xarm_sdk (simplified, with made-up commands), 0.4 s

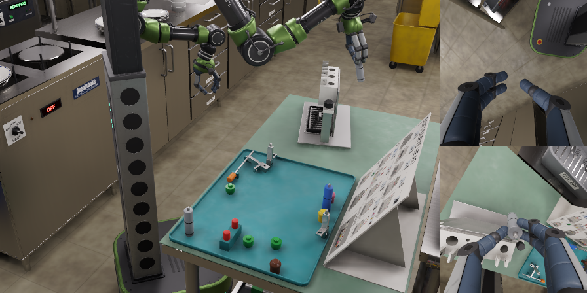R 624 -263 1184, 19 -29 -94, -11 -96 27, 13, tips 0 -16 144, 12 14 147, -12 15 146. L 250 227 911, 19 1 -98, -98 -4 -19, 20, tips 0 19 145, 12 -18 147, -12 -18 147. Base. Camera -266 -1610 1772, 25 82 -51, 96 -29 0
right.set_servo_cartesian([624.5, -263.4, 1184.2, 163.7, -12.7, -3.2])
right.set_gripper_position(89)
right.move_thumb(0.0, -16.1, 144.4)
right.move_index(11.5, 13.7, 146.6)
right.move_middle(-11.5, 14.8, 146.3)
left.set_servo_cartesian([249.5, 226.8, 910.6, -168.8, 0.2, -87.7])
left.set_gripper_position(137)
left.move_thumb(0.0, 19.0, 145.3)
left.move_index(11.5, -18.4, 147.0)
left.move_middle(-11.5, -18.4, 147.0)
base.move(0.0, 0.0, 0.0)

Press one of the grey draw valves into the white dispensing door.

right.set_servo_cartesian([620.5, -149.9, 1209.5, 173.4, -3.9, -10.2])
right.set_gripper_position(1)
right.move_thumb(0.0, 2.6, 136.1)
right.move_index(11.5, -3.0, 139.7)
right.move_middle(-11.5, -2.2, 138.4)
left.set_servo_cartesian([249.5, 226.7, 910.7, -168.8, 0.2, -87.7])
left.set_gripper_position(140)
left.move_thumb(0.0, 19.2, 145.3)
left.move_index(11.5, -18.3, 147.0)
left.move_middle(-11.5, -18.3, 147.0)
